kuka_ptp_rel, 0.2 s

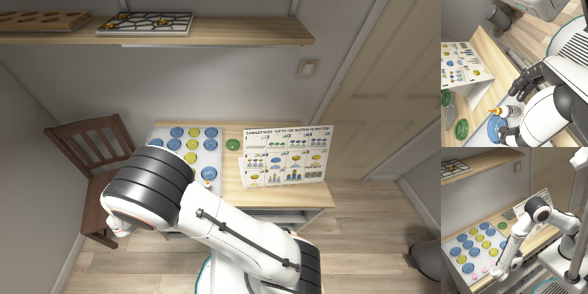R joints -73 42 111 -66 91 -120, 361 260 110, 88 -38 -29, -48 -71 -52, 64, tips 21 24 176, 34 109 178, 9 110 178, -14 57 94, -30 55 85. Torso joints 586. Base. Head 0 50. Camera 17 159 828, 64 0 -77, 0 -100 0

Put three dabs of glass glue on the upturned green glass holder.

PTP_REL {A1 -1.37, A2 1.35, A3 1.71, A4 -2.29, A5 0.90, A6 -4.37}
GRIP(64.6)
